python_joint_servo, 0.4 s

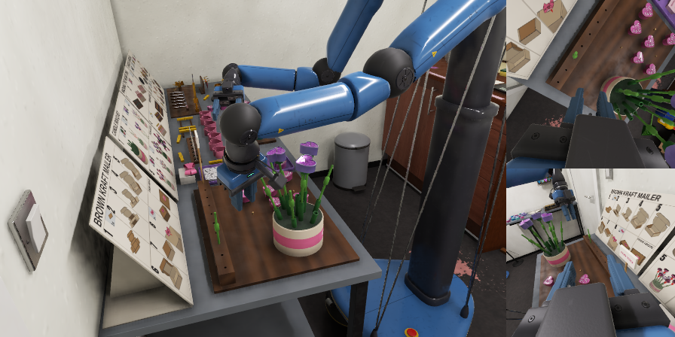R joints 27 18 79 73 -93 -83, 594 -235 253, 42 86 -29, 90 -44 0, 57. L joints 2 51 38 21 -95 -73, 687 158 202, -8 -35 -93, -94 -28 18, 26. Torso joints 832. Base. Camera 899 829 660, -30 -83 -48, -93 37 -6
right.servo_j([0.466, 0.321, 1.380, 1.279, -1.618, -1.446])
right.gripper.move(0.057)
left.servo_j([0.034, 0.897, 0.670, 0.358, -1.655, -1.275])
left.gripper.move(0.026)
torso.move(0.832)
base.move(0.000, 0.000, 0.000)

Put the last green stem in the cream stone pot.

left.servo_j([-0.029, 0.825, 0.791, 0.302, -1.533, -1.008])
